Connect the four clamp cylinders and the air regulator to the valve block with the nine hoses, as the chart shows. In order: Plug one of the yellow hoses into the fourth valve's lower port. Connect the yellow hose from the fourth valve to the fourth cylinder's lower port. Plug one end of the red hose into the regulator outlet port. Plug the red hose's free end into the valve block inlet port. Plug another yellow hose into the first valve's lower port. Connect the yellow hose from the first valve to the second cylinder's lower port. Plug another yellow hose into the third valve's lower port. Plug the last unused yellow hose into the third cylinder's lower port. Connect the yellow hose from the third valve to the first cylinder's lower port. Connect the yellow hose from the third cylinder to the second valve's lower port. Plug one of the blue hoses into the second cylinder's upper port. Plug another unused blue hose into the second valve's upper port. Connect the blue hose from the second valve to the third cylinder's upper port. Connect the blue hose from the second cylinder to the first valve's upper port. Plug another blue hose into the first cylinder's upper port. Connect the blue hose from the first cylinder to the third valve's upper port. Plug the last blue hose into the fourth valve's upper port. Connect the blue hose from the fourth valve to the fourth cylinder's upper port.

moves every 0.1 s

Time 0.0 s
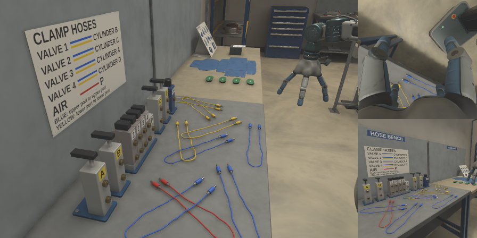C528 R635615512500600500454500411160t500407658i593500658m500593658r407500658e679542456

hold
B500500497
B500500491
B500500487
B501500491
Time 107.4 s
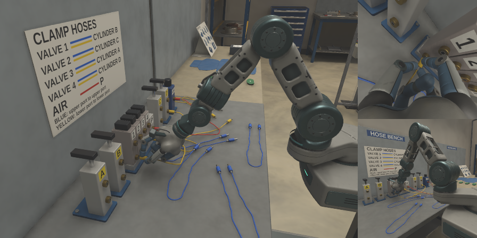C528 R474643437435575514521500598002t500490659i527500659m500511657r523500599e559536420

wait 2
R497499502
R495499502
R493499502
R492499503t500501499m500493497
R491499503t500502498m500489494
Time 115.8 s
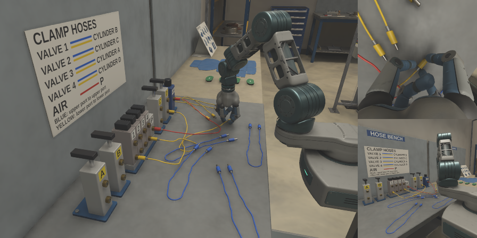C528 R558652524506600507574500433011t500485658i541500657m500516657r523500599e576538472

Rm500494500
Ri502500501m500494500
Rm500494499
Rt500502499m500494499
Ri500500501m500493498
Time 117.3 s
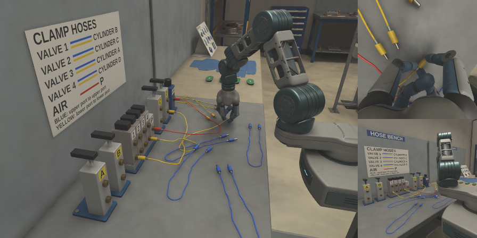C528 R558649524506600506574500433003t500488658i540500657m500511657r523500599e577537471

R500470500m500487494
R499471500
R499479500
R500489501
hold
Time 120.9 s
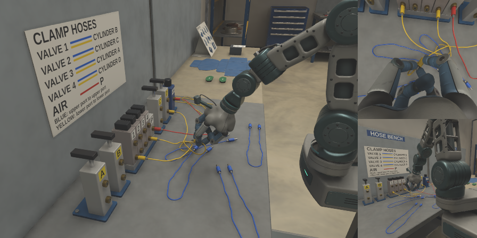C528 R518629438453587515572528563003t500487657i531500659m500509656r523500599e597525403

R457504457514479507500
R457505457515480507500
R456506458516480506500
R455508459516481506500
R454512461515483506500
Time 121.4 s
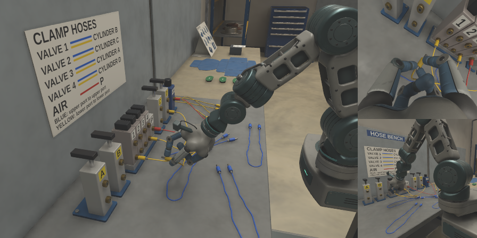C528 R495632416439577517541512590003t500487657i531500659m500509656r523500599e584529397

R454516467514485505500
R460520480510490504500
R468522494505495503500
R478518502502498502500
R486513504
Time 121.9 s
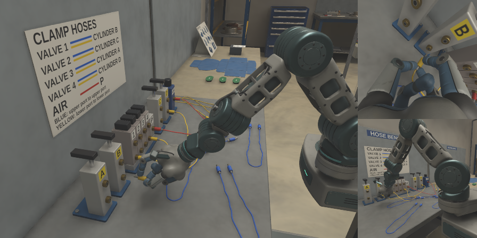C528 R476641406432571518525500597003t500487657i530500659m500509656r523500599e567540393

hold
R498502503
hold
hold
hold
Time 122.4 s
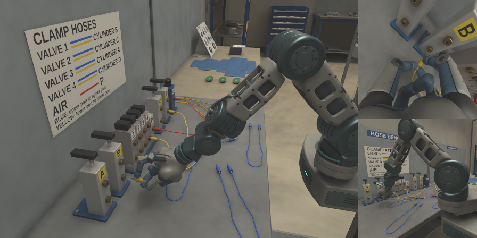C528 R474643407431571518525500597003t500487657i530500659m500509656r523500599e565541393

R495500502498501494500
R490499504497501490500
R490499504497501490500
R494499502498501493500
hold
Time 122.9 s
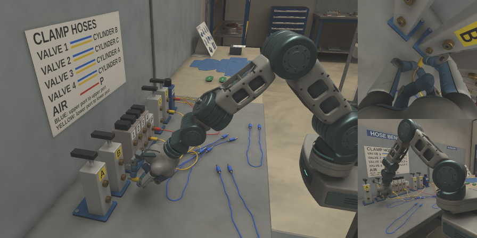C528 R471643408442580516527500596003t500487657i530500659m500509656r523500599e562542396

R499499501
hold
hold
hold
R498500501
R496500501
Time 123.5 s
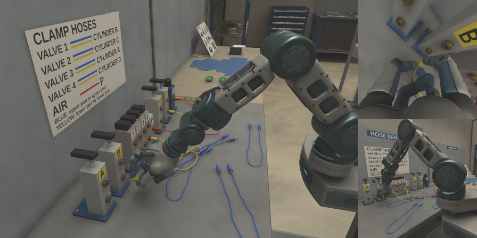C528 R471643409442580516527500596003t500487657i530500659m500509656r523500599e562542396

R496500501
R496500500
R497500500
R497500501
R497500501
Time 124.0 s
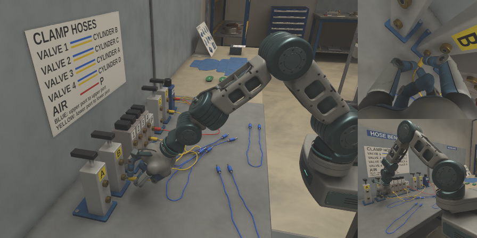C528 R469643409442580516527500596003t500487657i530500659m500509656r523500599e560543397

R497500501
hold
hold
hold
R498500501
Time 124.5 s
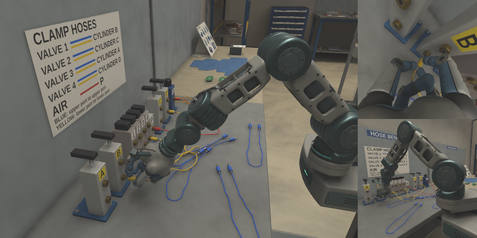C528 R468643409442580516527500596003t500487657i530500659m500509656r523500599e560543397

R497500501
R496500501
R496499501
R495499502
R495500502t500502501m500498500
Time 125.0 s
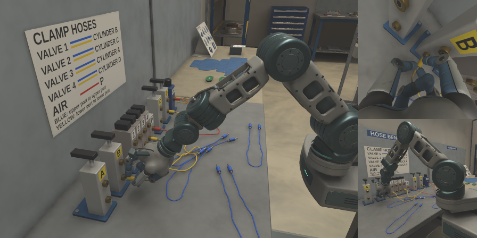C528 R467643410442580516527500596003t500487657i530500659m500509656r523500599e559543397

Rt500503502i497500500m500496499
Rt500505501i496500499m500495498
Rt500506499i495500499m500492496
Rt500507497m500489495
Rt500507495i495500500m500486493
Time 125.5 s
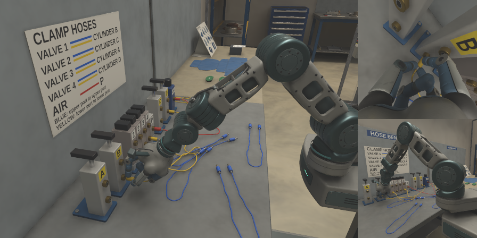C528 R467643409442580516527500596003t500488660i528500659m500510658r523500599e559544397

Rt500510492m500486492
Ri495500499
Rt500513491m500486492
R498500501t500515491
Rt500517492
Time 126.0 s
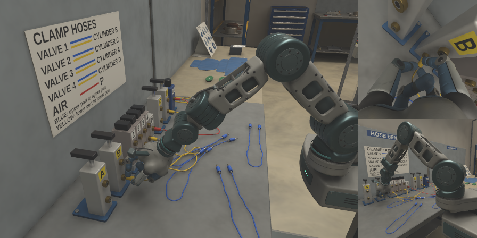C528 R467642410442580516527500596002t500489657i528500660m500510658r523500599e559544397

Rt500516494
hold
hold
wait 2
R496500502
R494499502
